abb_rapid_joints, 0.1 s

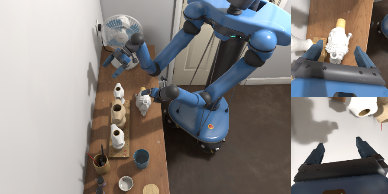R joints 10 52 112 -2 -107 0, 690 -328 271, 82 -18 -54, 21 98 0, 94. L joints -21 48 88 44 -113 82, 575 -126 111, -4 -67 -74, -58 62 -53, 94. Torso joints 428. Camera 1206 416 1141, -46 -42 -78, -68 73 0
T_ROB_R: MoveAbsJ [9.8,52.1,111.8,-2.0,-106.8,0.5], vmax, fine, tool0;
T_ROB_R: g_MoveTo 94.0;
T_ROB_L: MoveAbsJ [-20.8,47.6,88.4,44.4,-113.3,82.2], vmax, fine, tool0;
T_ROB_L: g_MoveTo 93.9;
Set_torso [427.6];

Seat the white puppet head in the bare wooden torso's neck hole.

T_ROB_R: MoveAbsJ [9.8,52.1,111.7,-2.0,-106.8,0.5], vmax, fine, tool0;
T_ROB_L: MoveAbsJ [-21.5,47.0,87.9,43.7,-112.1,81.7], vmax, fine, tool0;
